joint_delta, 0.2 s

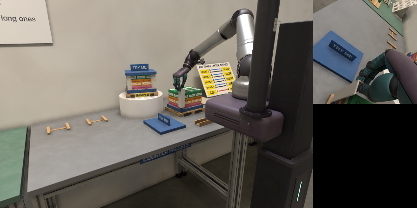R joints 42 54 40 79 9 65 -106, 561 -38 1007, -1 7 -100, 1 100 7, 0, tips 15 40 124, 24 53 125, 6 54 126, -10 43 56, -22 42 51. Torso joints 758. Base. Camera -390 695 1275, 82 -48 -29, -51 -86 -3

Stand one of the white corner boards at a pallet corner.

R501500499503500488500500t501512496i499494498m499494497r500500500l500500500 B500500500
